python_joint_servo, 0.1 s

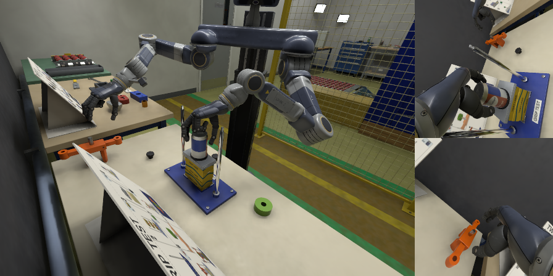R joints 81 96 -99 106 40 -45 68, 541 -420 190, 31 -14 -94, 90 -28 34, 72, tips 15 3 124, 24 90 125, 6 90 125, -10 40 66, -22 39 60. L joints 23 60 -59 99 53 -73 -13, 518 -20 191, 31 -4 -95, -38 91 -16, 63, tips 15 -8 124, 24 -86 126, 6 -86 126, -10 -41 62, -22 -40 56. Torso joints 489. Base. Camera 1007 198 517, -80 -31 -51, -39 92 5
right.servo_j([1.421, 1.676, -1.732, 1.843, 0.694, -0.791, 1.185])
right.gripper.move(0.072)
right.move_thumb(0.015, 0.003, 0.124)
right.move_index(0.024, 0.090, 0.125)
right.move_middle(0.006, 0.090, 0.125)
right.move_ring(-0.010, 0.040, 0.066)
right.move_little(-0.022, 0.039, 0.060)
left.servo_j([0.397, 1.054, -1.037, 1.728, 0.934, -1.270, -0.226])
left.gripper.move(0.063)
left.move_thumb(0.015, -0.008, 0.124)
left.move_index(0.024, -0.086, 0.126)
left.move_middle(0.006, -0.086, 0.126)
left.move_ring(-0.010, -0.041, 0.062)
left.move_little(-0.022, -0.040, 0.056)
torso.move(0.489)
base.move(0.000, 0.000, 0.000)

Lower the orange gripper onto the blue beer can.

right.servo_j([1.333, 1.643, -1.700, 1.827, 0.659, -1.019, 1.348])
right.gripper.move(0.069)
right.move_thumb(0.015, 0.004, 0.124)
right.move_index(0.024, 0.091, 0.125)
right.move_middle(0.006, 0.089, 0.125)
right.move_ring(-0.011, 0.040, 0.066)
right.move_little(-0.021, 0.040, 0.059)
left.servo_j([0.401, 1.107, -1.020, 1.736, 0.978, -1.299, -0.206])
left.gripper.move(0.072)
left.move_thumb(0.015, -0.003, 0.124)
left.move_index(0.024, -0.090, 0.126)
left.move_middle(0.006, -0.091, 0.126)
left.move_ring(-0.010, -0.041, 0.064)
left.move_little(-0.022, -0.040, 0.057)
torso.move(0.490)
